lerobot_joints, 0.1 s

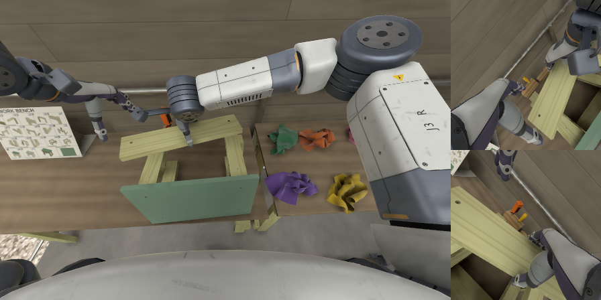R joints 107 4 -103 101 68 -69 84, 492 130 386, -2 -1 -100, 94 34 -2, 83, tips 16 1 125, 21 99 126, 4 98 125, -13 98 122, -27 95 107. L joints 54 70 -22 130 80 -93 33, 442 290 485, 0 0 -100, -96 26 0, 96, tips 15 13 123, 21 -106 124, 4 -106 126, -12 -107 121, -28 -105 102. Torso joints 820. Base. Head 0 52. Camera 126 -1 764, 62 0 -79, 0 -100 0
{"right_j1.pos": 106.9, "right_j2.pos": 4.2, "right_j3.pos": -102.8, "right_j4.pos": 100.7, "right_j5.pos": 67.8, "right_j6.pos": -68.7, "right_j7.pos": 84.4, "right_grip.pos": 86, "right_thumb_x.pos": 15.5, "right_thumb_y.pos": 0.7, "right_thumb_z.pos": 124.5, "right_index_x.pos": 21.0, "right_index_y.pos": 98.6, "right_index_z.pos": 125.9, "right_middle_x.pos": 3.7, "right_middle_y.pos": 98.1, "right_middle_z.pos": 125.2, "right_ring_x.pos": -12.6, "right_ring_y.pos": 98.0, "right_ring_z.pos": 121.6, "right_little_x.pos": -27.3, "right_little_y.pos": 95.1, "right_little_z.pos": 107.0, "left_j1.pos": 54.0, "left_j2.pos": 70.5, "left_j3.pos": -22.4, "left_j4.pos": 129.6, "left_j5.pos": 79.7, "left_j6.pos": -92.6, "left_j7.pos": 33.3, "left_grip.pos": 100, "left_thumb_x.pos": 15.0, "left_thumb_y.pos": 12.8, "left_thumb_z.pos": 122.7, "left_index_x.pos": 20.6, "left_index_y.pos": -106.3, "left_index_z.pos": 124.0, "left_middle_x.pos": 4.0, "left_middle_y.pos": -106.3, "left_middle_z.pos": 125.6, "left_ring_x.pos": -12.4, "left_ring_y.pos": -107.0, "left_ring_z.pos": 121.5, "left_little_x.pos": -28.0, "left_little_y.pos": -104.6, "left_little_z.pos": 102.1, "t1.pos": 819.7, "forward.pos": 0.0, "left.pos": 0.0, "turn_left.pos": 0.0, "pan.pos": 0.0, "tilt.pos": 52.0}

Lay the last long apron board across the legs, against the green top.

{"right_j1.pos": 105.8, "right_j2.pos": 3.2, "right_j3.pos": -103.5, "right_j4.pos": 103.0, "right_j5.pos": 68.2, "right_j6.pos": -72.8, "right_j7.pos": 91.6, "right_grip.pos": 70, "right_thumb_x.pos": 17.9, "right_thumb_y.pos": 53.7, "right_thumb_z.pos": 114.5, "right_index_x.pos": 20.4, "right_index_y.pos": 69.5, "right_index_z.pos": 127.0, "right_middle_x.pos": 4.0, "right_middle_y.pos": 79.5, "right_middle_z.pos": 124.2, "right_ring_x.pos": -11.7, "right_ring_y.pos": 88.0, "right_ring_z.pos": 122.5, "right_little_x.pos": -27.2, "right_little_y.pos": 95.2, "right_little_z.pos": 107.1, "left_j1.pos": 54.1, "left_j2.pos": 70.4, "left_j3.pos": -22.5, "left_j4.pos": 129.7, "left_j5.pos": 79.6, "left_j6.pos": -92.7, "left_j7.pos": 33.4, "left_grip.pos": 100, "left_thumb_x.pos": 15.1, "left_thumb_y.pos": 12.8, "left_thumb_z.pos": 122.7, "left_index_x.pos": 20.5, "left_index_y.pos": -106.3, "left_index_z.pos": 124.1, "left_middle_x.pos": 4.1, "left_middle_y.pos": -106.3, "left_middle_z.pos": 125.6, "left_ring_x.pos": -12.4, "left_ring_y.pos": -107.0, "left_ring_z.pos": 121.5, "left_little_x.pos": -28.0, "left_little_y.pos": -104.7, "left_little_z.pos": 102.2, "t1.pos": 819.8, "forward.pos": 0.0, "left.pos": 0.3, "turn_left.pos": 0.0, "pan.pos": -0.2, "tilt.pos": 52.0}
